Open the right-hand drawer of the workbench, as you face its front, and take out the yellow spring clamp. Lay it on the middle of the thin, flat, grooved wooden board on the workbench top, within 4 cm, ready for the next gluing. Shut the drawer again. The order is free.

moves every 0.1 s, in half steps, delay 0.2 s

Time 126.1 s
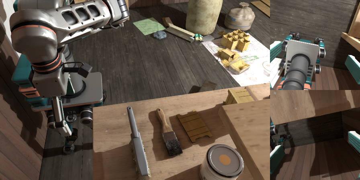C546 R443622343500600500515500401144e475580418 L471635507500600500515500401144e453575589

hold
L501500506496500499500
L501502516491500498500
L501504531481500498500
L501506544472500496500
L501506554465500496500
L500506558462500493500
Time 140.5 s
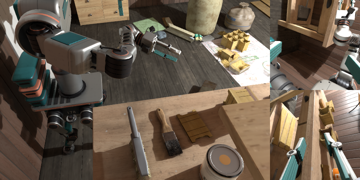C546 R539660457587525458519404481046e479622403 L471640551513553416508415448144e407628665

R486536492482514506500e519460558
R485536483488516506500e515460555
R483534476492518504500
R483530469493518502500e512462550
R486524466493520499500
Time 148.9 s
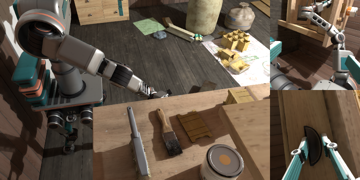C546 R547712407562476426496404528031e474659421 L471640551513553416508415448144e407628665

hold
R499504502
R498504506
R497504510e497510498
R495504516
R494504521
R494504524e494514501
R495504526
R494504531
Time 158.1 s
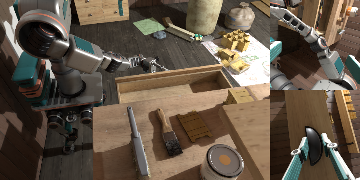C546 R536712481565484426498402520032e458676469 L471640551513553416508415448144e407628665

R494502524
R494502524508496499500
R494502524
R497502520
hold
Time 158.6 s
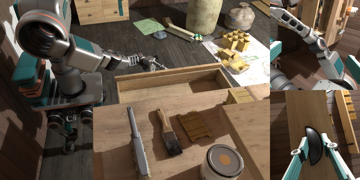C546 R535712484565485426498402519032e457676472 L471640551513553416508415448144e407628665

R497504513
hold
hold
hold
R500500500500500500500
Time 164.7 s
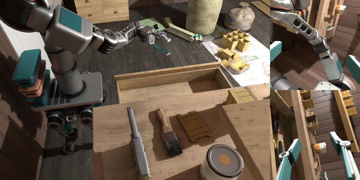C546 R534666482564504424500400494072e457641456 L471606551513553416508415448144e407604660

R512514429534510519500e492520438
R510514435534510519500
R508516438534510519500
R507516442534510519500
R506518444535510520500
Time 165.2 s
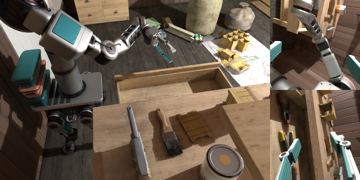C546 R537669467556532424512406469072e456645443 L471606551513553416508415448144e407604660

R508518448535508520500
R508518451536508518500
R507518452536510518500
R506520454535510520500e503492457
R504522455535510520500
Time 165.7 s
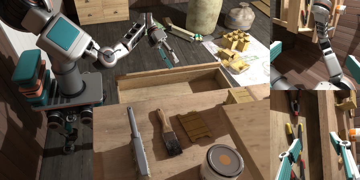C546 R538672456546558432521419446072e456645434 L471606551513553416508415448144e407604660

R504522455535510520500
R505522458536510518500
R503524460536508518500
R504528462535508520500
R504530462535508520500
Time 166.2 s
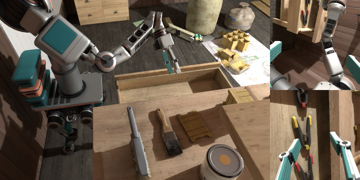C546 R539677446532579447527439425072e457643425 L471606551513553416508415448144e407604660

R504534462535510520500
R503538464536510518500
R503544467536510518500
R503548470536508518500
R503550470535508517500
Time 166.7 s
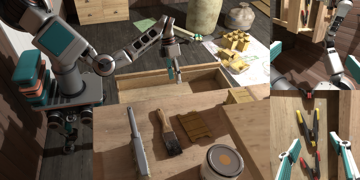C546 R540684439517593467528464411072e457641419 L471606551513553416508415448144e407604660

R502548474532508515500
R502540478526506512500
R501532483520504510500
hold
R501510496506502502500
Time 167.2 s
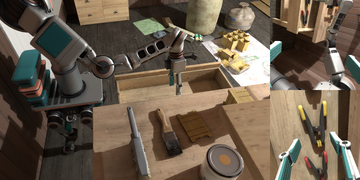C546 R540694433504599488526488404072e458639416 L471606551513553416508415448144e407604660

hold
hold
hold
R498510499
R497520498502500501500
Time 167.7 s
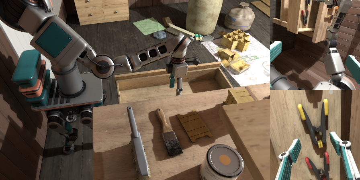C546 R541695432502600492525492404072e458639415 L471606551513553416508415448144e407604660

R495536496
R496548495504500501500
R496556492
R497558488503500500500
R495556486
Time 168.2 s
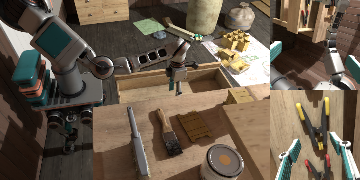C546 R540703431501600494525494403072e457640415 L471606551513553416508415448144e407604660

R497550485
R497534490
R499518494
hold
hold
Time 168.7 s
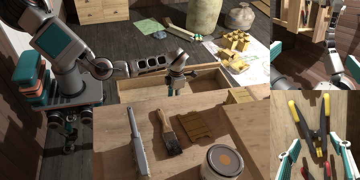C546 R539712429501600495525495403072e456641415 L471606551513553416508415448144e407604660

hold
R501502498
R501504498
R502508497
R502512497
R502514497
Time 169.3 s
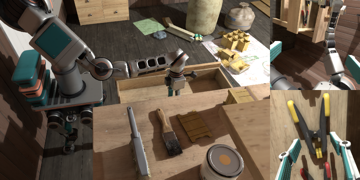C546 R539712429501600495525494403072e456641415 L471606551513553416508415448144e407604660

R502514497
R502514497503498500500
R501516498
R501516498
R500516500500500500500
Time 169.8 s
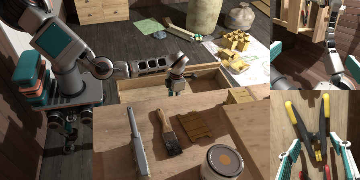C546 R540715428501600495526495404072e457641416 L471606551513553416508415448144e407604660

R500516500
R500512500
hold
hold
hold
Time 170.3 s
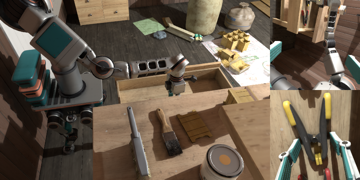C546 R540718428501600496526495404072e457641417 L471606551513553416508415448144e407604660

R498502499500500500477
hold
R500502500
R500502500
hold
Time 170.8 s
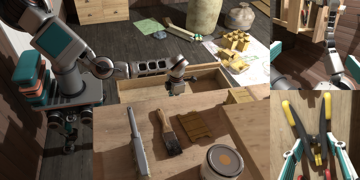C546 R540718428501600496526495404057e457641417 L471606551513553416508415448144e407604660

R500502500500500500492
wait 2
R500490500 L500500500
R500476503
R500456503
R501438506
R500424510
R499416514
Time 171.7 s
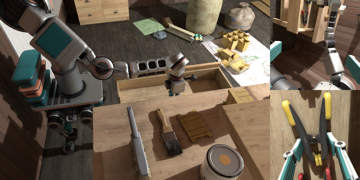C546 R540714428502600495526495404057e456641415 L471606551513553416508415448144e407604660

R499410517e509486489
R498408516
R500406510
R499406504499502502500
R500402497499506502500
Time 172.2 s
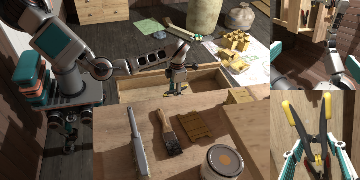C546 R540697431502600495526495404057e457639413 L471606551513553416508415448144e407604660

R502400491500510500500
R503410487502512501500
R504426482502516501500
R504444475502518501500
R506456469500522500500
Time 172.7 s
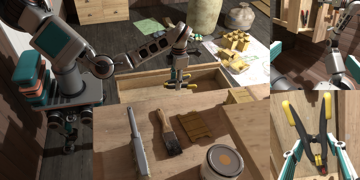C546 R540677430502600496521495402057e461634411 L471606551513553416508415448144e407604660

R508466461500526500500
R507472455502530501500e507466468
R509476449500534500500
R509478443501536498500
R510482442501536498500
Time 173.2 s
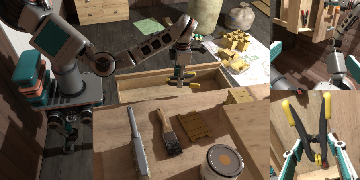C546 R541669423500600496503496400057e462628406 L471606551513553416508415448144e407604660

R509486443501536498500
R508490448501536498500
R508494451501534498500
R507496455501534498500
R506498459500532500500
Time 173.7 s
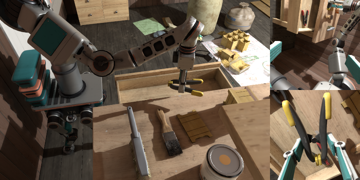C546 R543666411500600497478497403057e463624401 L471606551513553416508415448144e407604660

R507498462500532500500
R505498464500532500500
R506498466501532498500
R506500466501532498500
R505500468501532498500
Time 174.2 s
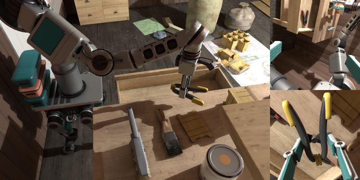C546 R544666403499600497455497411057e463621399 L471606551513553416508415448144e407604660

R505502468500532500500
R504502465498532499500
R504502465500532500500
R504500465501532498500
R504500465501532498500
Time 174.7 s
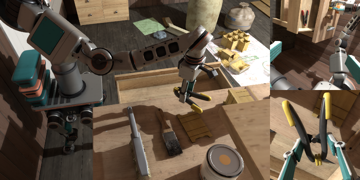C546 R545666396499600498436498423057e463619398 L471606551513553416508415448144e407604660

R505502464501532498500
R507502462500532497500
R508504458498532499500
R507504455500532500500
R508510451501532498500
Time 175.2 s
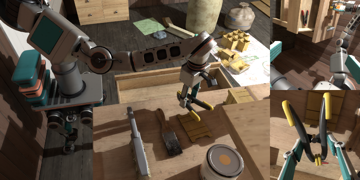C546 R546667389499600499420499440057e464616396 L471606551513553416508415448144e407604660

R508516448501532498500
R509524446500530497500
R508528448498528499500
R507526455498522499500
R504520465498518499500
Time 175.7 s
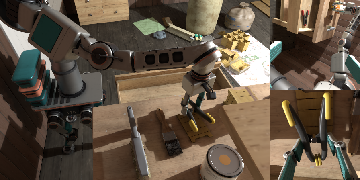C546 R548670379499600500409500459057e466610397 L471606551513553416508415448144e407604660

R503512480
hold
hold
R501500498
hold
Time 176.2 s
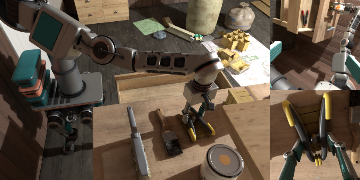C546 R549673373500600500405500469057e468607398 L471606551513553416508415448144e407604660

hold
hold
R500502500
R500506500
R500512500
R500514500
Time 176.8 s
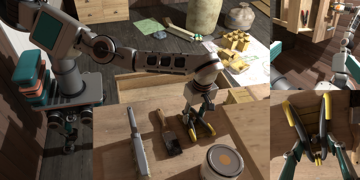C546 R549674373500600500405500469057e468606398 L471606551513553416508415448144e407604660

R502514501
R502512501
R502510501
R500508500
R501508498
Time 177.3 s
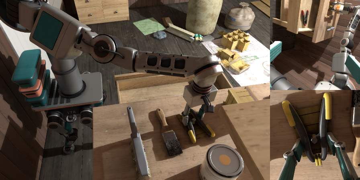C546 R549676373500600500405500469057e469606399 L471606551513553416508415448144e407604660

R500500500
hold
hold
hold
hold
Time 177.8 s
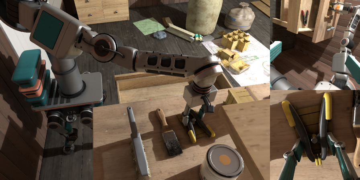C546 R549676373500600499405500469057e469606399 L471606551513553416508415448144e407604660

hold
R498500499
R498502499502500501519
hold
hold
hold
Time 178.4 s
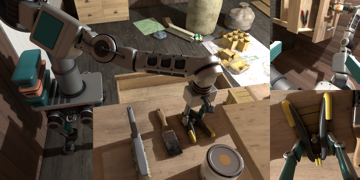C546 R549676373500600500405500468057e469605399 L471606551513553416508415448144e407604660

hold
hold
hold
hold
R500496500
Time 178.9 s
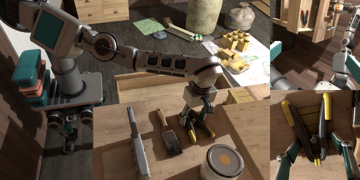C546 R549677373499600500405499468076e469605400 L471606551513553416508415448144e407604660

R500484500
R500468500
R499450502
R499438507
R498440516
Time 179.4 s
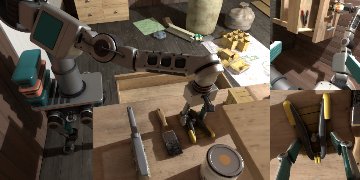C546 R549673373500600500405500468076e468606398 L471606551513553416508415448144e407604660

R496450522498498499500
R494470518
R497484510
hold
R500498503
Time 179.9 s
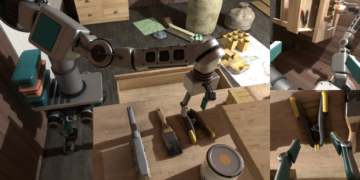C546 R548663376501600499405500468076e466609396 L471606551513553416508415448144e407604660

hold
hold
hold
R495492529497498500500
R491484561493494499500
R487482586491488498500
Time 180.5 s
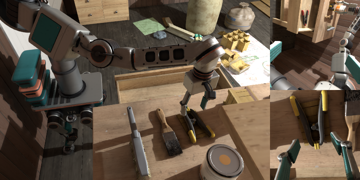C546 R548663377500600499405500468076e466609396 L471606551513553416508415448144e407604660

R482488595488486499493
R483494593487484497500
R484502589487484497485
R487504586484482498500
R486508583484480498492
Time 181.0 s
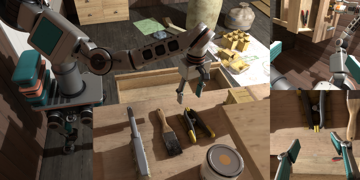C546 R545660393503600492408499460059e462621398 L471606551513553416508415448144e407604660

R488508584482478496500e495522514
R488510584481476495492e496510505
R488512584480474497500
R488514584480474497491
R488514584481474495500e505506514
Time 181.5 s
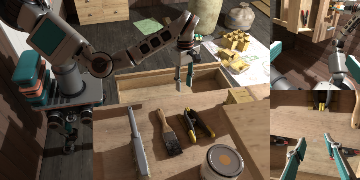C546 R543662411508597479415496447046e461625400 L471606551513553416508415448144e407604660

R488514584479474494491
R488512584479474494500
R488514584481476495491
R488514584481476495500
R488516584481476495492
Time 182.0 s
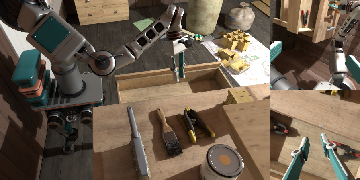C546 R540665428517593467426490433023e462628405 L471606551513553416508415448144e407604660

R487518586479476494500
R487520586478476496492
R487522586478476496500
R488522584479476494492
R488524584479476494500
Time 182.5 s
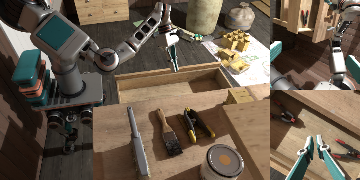C546 R537668446527586457438481424007e463632416 L471606551513553416508415448144e407604660

R487526581481476495500
R487528581481476495500
R489528580481478495500
R489530580484478495500
R489532580484480495500e502504552
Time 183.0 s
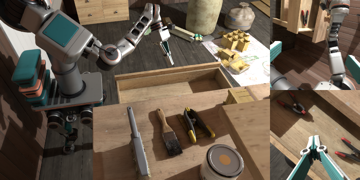C546 R535673462537578451451472418000e463635427 L471606551513553416508415448144e407604660

R487536579485480496500
R487540581485480496500
R486548583485480496500
R487552581485480496500
R487558576488482496500
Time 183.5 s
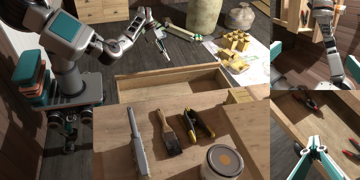C546 R532681479547571448462463415000e463636440 L471606551513553416508415448144e407604660

R488562567490486497500e495500559
R490566548492490497500
R495568529
R497574513498496499500
R499578504
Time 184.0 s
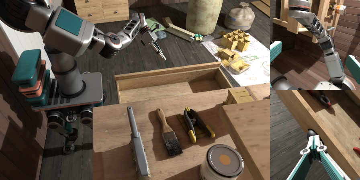C546 R530693493554565446469456416000e462637452 L471606551513553416508415448144e407604660

R501580498
R501576496e490504520
R502564494
R502550494
R501532496
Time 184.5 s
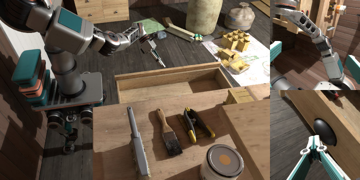C546 R530709493555564446470455416000e459639458 L471606551513553416508415448144e407604660

hold
hold
hold
R501500498
hold
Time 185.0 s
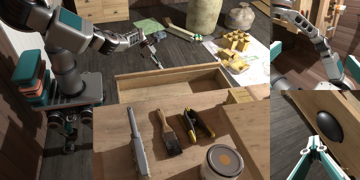C546 R530714492555565447470456415000e458639458 L471606551513553416508415448144e407604660

R502498497
R503498492500498500500
R504498485
R505498481
R503498480
R503500480
